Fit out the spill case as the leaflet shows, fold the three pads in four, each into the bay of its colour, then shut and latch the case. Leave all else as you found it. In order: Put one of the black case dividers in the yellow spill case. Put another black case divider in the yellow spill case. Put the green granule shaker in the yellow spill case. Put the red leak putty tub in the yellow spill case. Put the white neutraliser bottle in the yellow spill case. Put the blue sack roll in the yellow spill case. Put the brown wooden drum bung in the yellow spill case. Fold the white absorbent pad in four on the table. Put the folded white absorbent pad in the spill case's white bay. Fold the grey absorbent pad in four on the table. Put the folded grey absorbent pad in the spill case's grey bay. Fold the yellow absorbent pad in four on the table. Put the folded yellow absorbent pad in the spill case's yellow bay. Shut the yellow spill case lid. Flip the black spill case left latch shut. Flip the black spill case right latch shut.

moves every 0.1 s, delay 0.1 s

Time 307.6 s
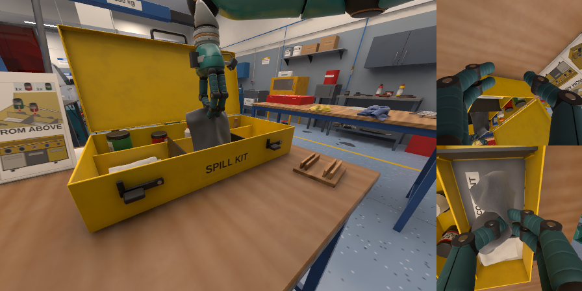C522 R497514345507599490556488418000t500490645i512505646m488504646e562461324 L408512264498591542416475548040t500529646i512472647m488472646e393431171 E465522

R510471486502500501500
R512474483501500501500
R513475480501500501500
R515482479
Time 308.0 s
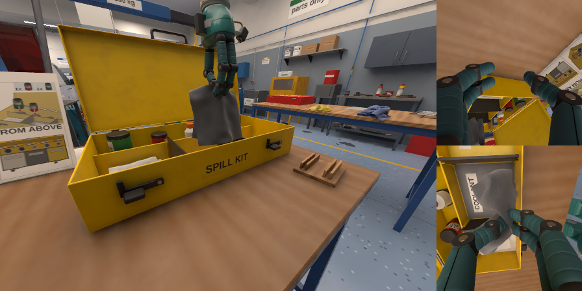C522 R501502340506600493556491418000t500490645i512505646m488504646e569455322 L408512264498591542416476548040t500529646i512472647m488472646e393431171 E465522

R515490479
R515496479e517494495
R514499479498500499500e516494495
R514501479
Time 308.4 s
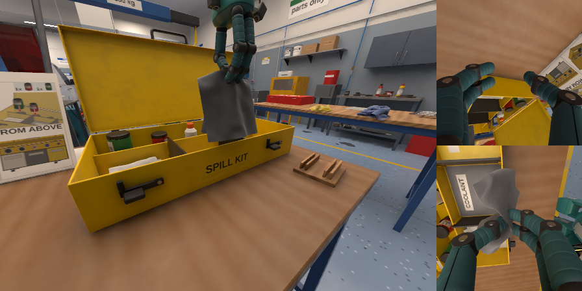C522 R508496330505600494556493418000t500490645i512505646m488504646e577452320 L408512264498591542416476548040t500529646i512472647m488472646e393431171 E465522

R514504479498500499500
R513508482498500499500
R510514487497500498500
R506519492497500498500
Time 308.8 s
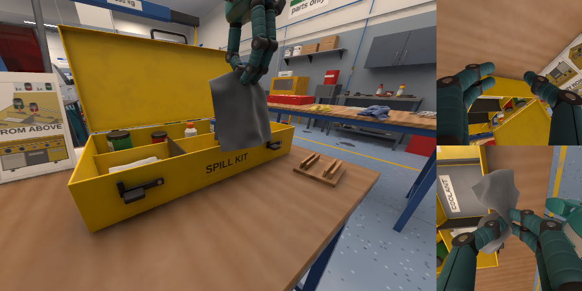C522 R514497321506600492556490418000t500490645i512505646m488504646e584452318 L408512264498591542416476548040t500529646i512472647m488472646e393431171 E465522

R501521498497500498500
R499521502497500498500
R497520505497500498500
R493516510
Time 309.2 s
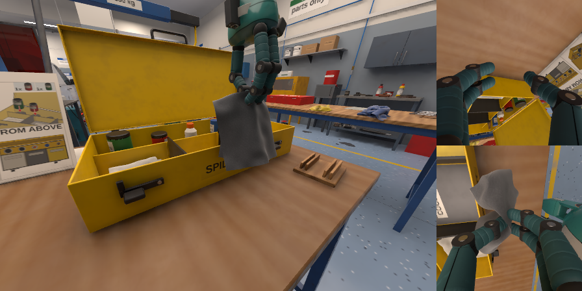C522 R515506319509599488556484418000t500490645i512505646m488504646e584455319 L408512264498591542416476548040t500529646i512472647m488472646e393431171 E465522

R489511515
R486507519
R485505520e484502504
R486504519
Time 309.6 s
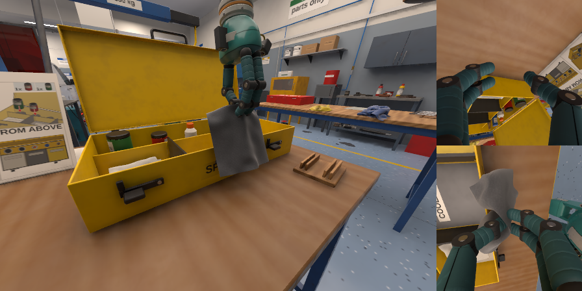C522 R512511324510598486555482419000t500490645i512505646m488504646e579459321 L408512264498591542416475548040t500529646i512472647m488472646e393431171 E465522

R487504518
R488506518
R487506519
R487508519
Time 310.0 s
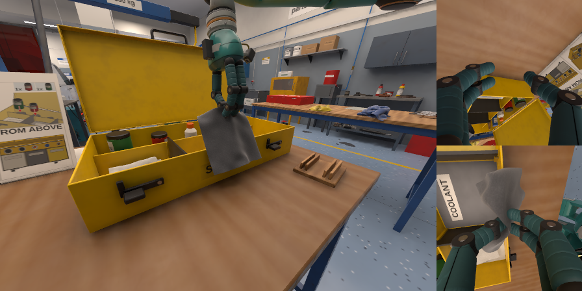C522 R505514334510598486555482419000t500490645i512505646m488504646e571461323 L408512264498591542416475548040t500529646i512472647m488472646e393431172 E465522

R488509518
R489510516
R490510515
R490511515
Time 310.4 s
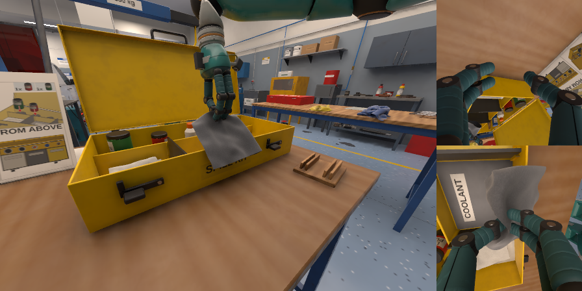C522 R500518341510598486555482419000t500490645i512505646m488504646e564464324 L408512264498591542416475548040t500529646i512472647m488472646e393431171 E465522

R490513513501500501500
R492514511
R493514510502500501500
R494513509502500501500
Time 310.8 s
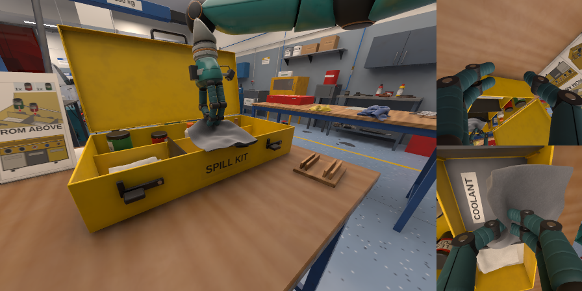C522 R496522347510599486556483419000t500490645i512505646m488504646e558467324 L408512264498591542416475548040t500529646i512472647m488472646e393431171 E465522

R495512508502500501500
R496510506e496501500
R497507504
R498503502501500501500
